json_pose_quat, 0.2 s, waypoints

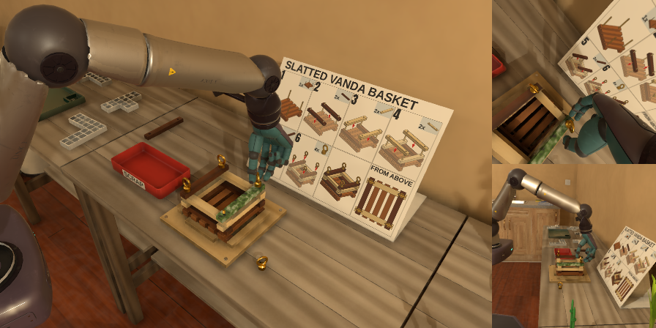R 599 -79 119, -40 -22 -89, 82 34 -46, 36, tips 15 21 124, 24 73 125, 7 73 125, -10 40 65, -21 39 60. Base. Camera 189 -617 672, 46 65 -61, 81 -58 -1
{"arm": {"position": [0.599, -0.079, 0.119], "rotation": [0.110, -0.535, -0.811, 0.210], "gripper": 0.036, "thumb": [0.015, 0.021, 0.124], "index": [0.024, 0.073, 0.125], "middle": [0.007, 0.073, 0.125], "ring": [-0.010, 0.040, 0.065], "little": [-0.021, 0.039, 0.060]}, "base": [0.000, 0.000, 0.000]}

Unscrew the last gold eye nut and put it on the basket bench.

{"arm": {"position": [0.600, -0.081, 0.119], "rotation": [0.166, -0.763, -0.602, 0.166], "thumb": [0.015, 0.022, 0.124], "index": [0.023, 0.073, 0.125], "middle": [0.007, 0.072, 0.125]}}
